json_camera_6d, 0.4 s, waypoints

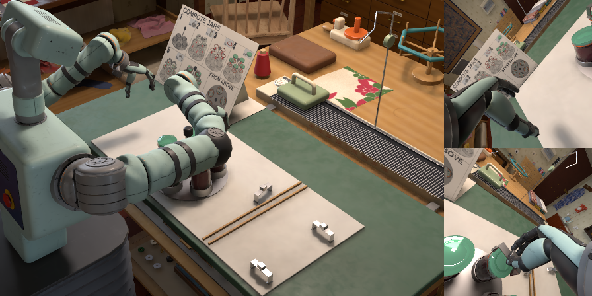R -18 -44 1794, 1 80 60, 97 -16 20, 11, tips 13 26 105, 18 51 105, 3 49 106. L -260 -182 1957, 1 80 60, -82 35 -45, 72, tips 13 3 104, 18 -82 105, 4 -81 105. Base. Camera 1195, -1 -80 -60
{"right": {"position": [-0.018, -0.044, 1.794], "rotation": [-0.253, -0.575, 0.778, 0.967, -0.161, 0.196], "gripper": 0.011, "thumb": [0.013, 0.026, 0.105], "index": [0.018, 0.051, 0.105], "middle": [0.003, 0.049, 0.106]}, "left": {"position": [-0.260, -0.182, 1.957], "rotation": [0.568, 0.487, -0.664, -0.823, 0.346, -0.450], "gripper": 0.072, "thumb": [0.013, 0.003, 0.104], "index": [0.018, -0.082, 0.105], "middle": [0.004, -0.081, 0.105]}, "base": [0.000, 0.000, 0.000]}

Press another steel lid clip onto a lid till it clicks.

{"right": {"position": [-0.019, -0.027, 1.809], "rotation": [-0.256, -0.576, 0.776, 0.967, -0.162, 0.199], "gripper": 0.000, "thumb": [0.013, 0.038, 0.102], "index": [0.018, 0.045, 0.103], "middle": [0.004, 0.043, 0.103]}, "left": {"position": [-0.260, -0.182, 1.957], "rotation": [0.568, 0.488, -0.663, -0.823, 0.346, -0.450], "gripper": 0.073, "thumb": [0.013, 0.003, 0.104], "index": [0.018, -0.082, 0.105], "middle": [0.004, -0.082, 0.105]}, "base": [0.000, 0.000, 0.000]}
